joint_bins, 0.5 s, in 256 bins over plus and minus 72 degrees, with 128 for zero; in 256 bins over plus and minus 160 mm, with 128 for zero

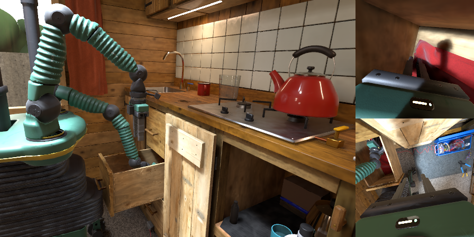R joints 26 9 21 122 -4 50 -9, 400 -242 810, 0 0 -100, 9 -100 0, 40. L joints -17 103 10 60 -144 39 66, 649 43 390, 76 7 -65, -64 -6 -76, 13. Torso joints 444. Base. Camera 164 -1095 1117, 43 87 -25, 90 -43 4

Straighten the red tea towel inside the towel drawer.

128 128 128 128 128 128 128 94 131 118 133 145 125 134 128 61 127 128 128 128
